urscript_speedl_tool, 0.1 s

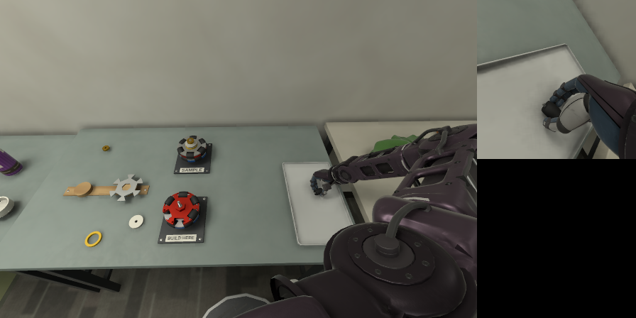R 302 668 402, 8 97 -21, -35 23 91, 28, tips 13 19 105, 20 58 106, 5 59 105, -8 34 55, -18 33 50. Base. Head -31 50. Camera 689, 0 77 64, 100 0 0

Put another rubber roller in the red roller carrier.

speedl(in_tool([0.000, 0.000, 0.000, 0.00, 0.00, 0.00]), a=5)
rq_move(196)
set_thumb([0.000, 0.013, 0.000])
set_index([0.000, -0.024, 0.000])
set_middle([0.000, -0.019, 0.000])
set_ring([0.000, 0.000, 0.000])
set_little([0.000, 0.000, 0.000])
set_base([0.000, 0.000, 0.00])
set_head([0.00, 0.00])
